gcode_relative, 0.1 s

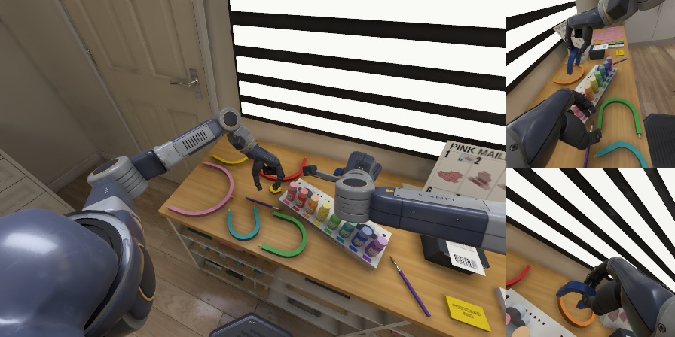R 580 -74 232, 50 -7 -86, 85 -16 50, 13, tips 15 31 124, 23 59 125, 6 59 125, -10 43 56, -22 42 50. L 484 146 172, -35 -19 -92, -50 86 2, 34, tips 15 -22 125, 24 -71 126, 6 -71 126, -10 -40 66, -22 -39 60. Base. Camera 109 33 655, 64 28 -72, 40 -92 0

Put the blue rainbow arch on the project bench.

T1 G91 G1 X-11.2 Y8.6 Z1.0 A0.1 B-1.6 C3.7 S0.0
T1 M100 (index) 0.6 1.1 0.4
T2 G91 G1 X11.4 Y-10.8 Z14.7 A-1.7 B2.9 C-0.8 S33.8
